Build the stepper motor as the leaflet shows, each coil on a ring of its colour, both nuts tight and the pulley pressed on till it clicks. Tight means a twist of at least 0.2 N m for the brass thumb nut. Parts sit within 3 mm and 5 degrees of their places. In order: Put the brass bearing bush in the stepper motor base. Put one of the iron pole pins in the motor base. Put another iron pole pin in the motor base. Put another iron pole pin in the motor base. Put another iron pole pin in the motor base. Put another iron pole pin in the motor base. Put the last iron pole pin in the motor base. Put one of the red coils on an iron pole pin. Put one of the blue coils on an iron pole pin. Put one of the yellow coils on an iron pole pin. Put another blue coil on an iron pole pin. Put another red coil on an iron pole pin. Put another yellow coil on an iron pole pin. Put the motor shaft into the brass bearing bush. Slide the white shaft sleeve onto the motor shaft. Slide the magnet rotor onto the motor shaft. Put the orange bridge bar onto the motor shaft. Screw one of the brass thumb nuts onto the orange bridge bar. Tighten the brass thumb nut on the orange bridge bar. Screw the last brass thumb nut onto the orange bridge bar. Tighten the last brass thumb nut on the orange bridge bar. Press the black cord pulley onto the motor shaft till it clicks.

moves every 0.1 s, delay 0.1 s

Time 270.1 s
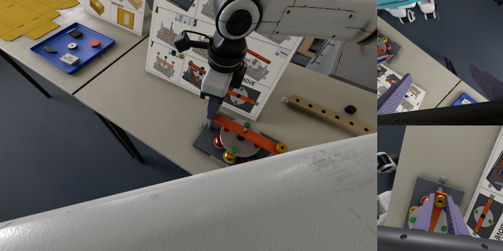C560 R518602320501600500549499587024e593539314 L435509305501600501403501476128e398478249 E486560

R500500500500554500500
R500500500500554500500
R500500500500554500500
R500500499500554500500e500501500
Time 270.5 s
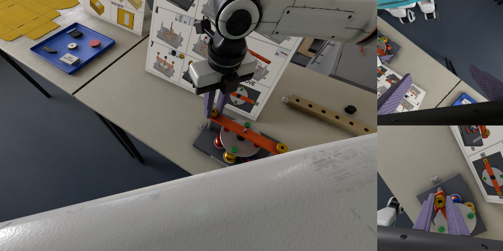C560 R518602321501600500597499524024e593539314 L435509305501600501403501476128e398478249 E486560

R500500499500554500500
R499500499500554500500
R499500499500554500500e501501500
R499500499500554501500
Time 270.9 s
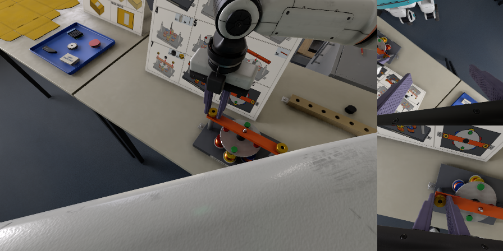C560 R518602320500600499584499445024e592540314 L435509305501600501403501476128e398478249 E486560

R499500499500554500500
R499500500500554500500e501501500
R498500500500554501500
R498500500500554501500
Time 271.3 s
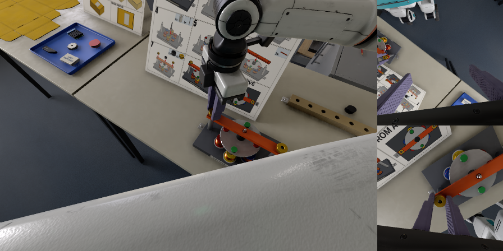C560 R519602320500600499516499401024e593541314 L435509305501600501403501476128e398478249 E486560

R498500500500554500500e501501500
R499500501500555500500
R499500501500555500500
R499500501501554500500
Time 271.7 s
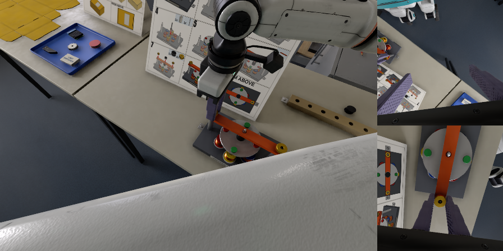C560 R518603319500600500438499421024e592542314 L435510305501600501403501476128e398478249 E486560

R499500501501554500500e501501500
R499500501500554500500
R499500501500554500500
R499500501501554500500e501500500
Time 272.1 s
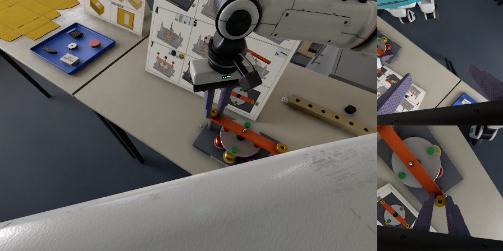C560 R518602319500600500400500492024e592542314 L435509305501600501403501476128e398478249 E486560

R500500501501554500500
R500500502500555500500
R500500502500555500514
R500500501500554500510
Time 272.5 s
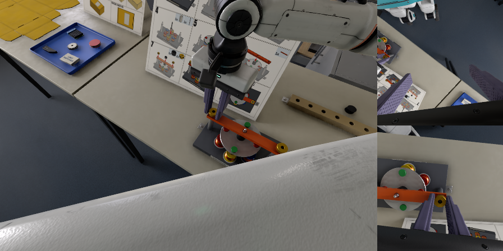C560 R518602320500600500427500568024e593543314 L435509305501600501403501476128e398478249 E486560

R500500501500550500500e499501500
R500500501500531499500
R500500500500511500500
hold
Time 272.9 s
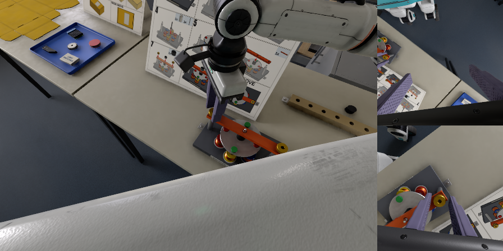C560 R517602320501600500476500597035e592544314 L435509305501600501403501476128e398478249 E486560

hold
hold
hold
R500500500500477500500
R500500500500454500500
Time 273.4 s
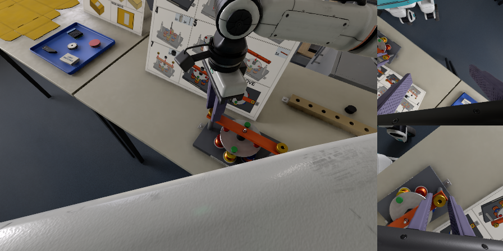C560 R518602320500600500477500597034e592544314 L435509305501600501403501476128e398478249 E486560

R500500500500446500500e498495501
R500500500500446500500
R500500500500446500500
R500500500500446500500
